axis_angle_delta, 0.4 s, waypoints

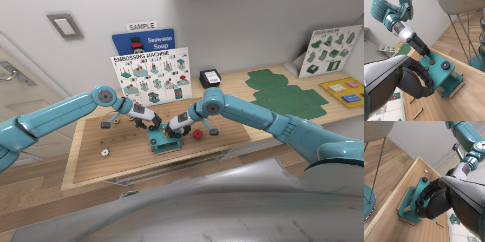R 344 -61 143, 2 4 -100, 18 98 4, 32, tips 15 23 124, 24 70 125, 7 70 125. L 412 55 142, -1 -4 -100, 17 98 -4, 32, tips 15 -23 124, 24 -70 125, 7 -70 125. Base. Camera 112 -17 623, 52 -13 -85, -24 -97 0

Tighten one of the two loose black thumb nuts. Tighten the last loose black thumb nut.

right position: 0.0 0.1 -0.2; rotation: 0.01 0.02 1.00 43.5; gripper: 3.1; thumb: 0.0 0.0 -0.1; index: 0.0 0.0 0.0; middle: 0.0 0.0 0.0
left position: -0.3 -0.1 -0.2; rotation: -0.01 -0.01 1.00 42.8; gripper: 3.2; thumb: 0.0 -0.1 0.0; index: 0.0 0.0 0.0; middle: 0.0 0.0 0.0
base: 0.0 0.0 0.0
